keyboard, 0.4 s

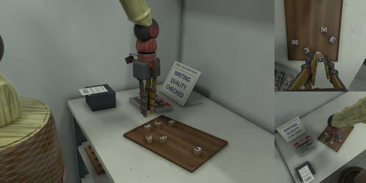R 32 427 915, 1 100 0, -65 1 -76, 19. Base. Camera 531, 0 37 93, 100 0 0

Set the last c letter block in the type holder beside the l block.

> a3 r6 w51 q34 x10
